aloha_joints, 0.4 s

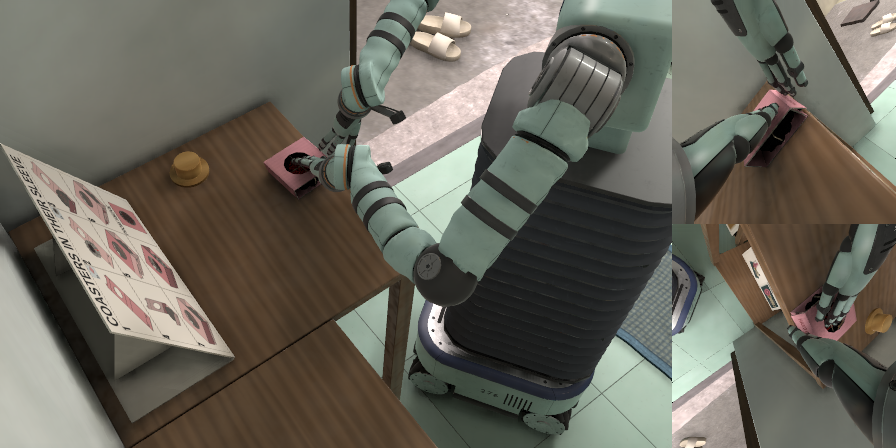R joints 80 -4 -87 61 92 -110 58, 416 65 866, -3 -77 -63, 57 51 -65, 26, tips 47 87 63, 22 121 81, 3 129 83. L joints 20 53 -42 108 50 -54 33, 429 219 808, 4 3 -100, -84 54 -2, 26, tips 44 -88 63, 22 -121 81, 3 -130 84. Torso joints 301. Base. Camera 63 1024 1906, 23 -55 -80, -93 -37 -2
[0.353, 0.924, -0.732, 1.893, 0.874, -0.949, 0.574, 0.32, 0.044, -0.088, 0.063, 0.022, -0.121, 0.081, 0.003, -0.130, 0.084, 1.395, -0.064, -1.511, 1.068, 1.602, -1.924, 1.007, 0.32, 0.047, 0.087, 0.063, 0.022, 0.121, 0.081, 0.003, 0.129, 0.083, 0.301, 0.000, 0.000, 0.000]

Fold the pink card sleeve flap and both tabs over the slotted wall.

[0.382, 0.926, -0.749, 1.877, 0.928, -0.991, 0.578, 0.13, 0.046, -0.087, 0.063, 0.023, -0.120, 0.081, 0.003, -0.122, 0.093, 1.380, -0.075, -1.519, 1.044, 1.582, -1.903, 0.988, 0.33, 0.047, 0.087, 0.063, 0.022, 0.121, 0.081, 0.004, 0.132, 0.081, 0.301, 0.000, 0.000, 0.000]
